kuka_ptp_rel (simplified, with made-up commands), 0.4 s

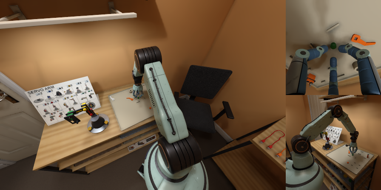R joints 30 48 88 5 38 -43, 477 -286 850, 1 -1 -100, 99 17 1, 29, tips 0 -23 147, 19 11 147, -19 11 146. Torso joints 302. Base. Head -48 48. Camera 23 151 1553, 45 -50 -74, -74 -67 0

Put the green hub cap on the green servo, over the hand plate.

PTP_REL {A1 -0.27, A2 1.22, A3 -0.16, A4 -0.69, A5 -0.95, A6 0.21}
GRIP(28.8)
